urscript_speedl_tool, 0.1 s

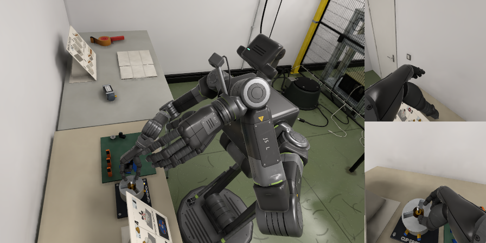R -154 887 601, 11 83 -54, -98 -1 -21, 17, tips 15 25 124, 15 70 126, 7 44 70, -10 40 63, -22 40 55. L -20 399 377, -76 64 15, 35 20 92, 96, tips 15 12 123, 21 -106 124, 4 -106 125, -13 -107 122, -28 -104 102. Base. Camera 1818, 5 67 74, 100 -7 0

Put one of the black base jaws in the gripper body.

speedl(in_tool([-0.183, 0.006, -0.128, 0.27, -0.38, -0.51]), a=5) # right
rq_move(209) # right
set_thumb([0.000, 0.000, 0.000]) # right
set_index([0.000, 0.000, 0.000]) # right
set_middle([0.000, 0.007, 0.016]) # right
set_ring([0.000, 0.000, 0.000]) # right
set_little([0.000, 0.000, 0.000]) # right
speedl(in_tool([0.000, 0.000, 0.000, 0.00, 0.00, 0.00]), a=5) # left
rq_move(0) # left
set_thumb([0.000, 0.000, 0.000]) # left
set_index([0.000, 0.000, 0.000]) # left
set_middle([0.000, 0.000, 0.000]) # left
set_ring([0.000, 0.000, 0.000]) # left
set_little([0.000, 0.000, 0.000]) # left
set_base([0.000, 0.000, 0.00])
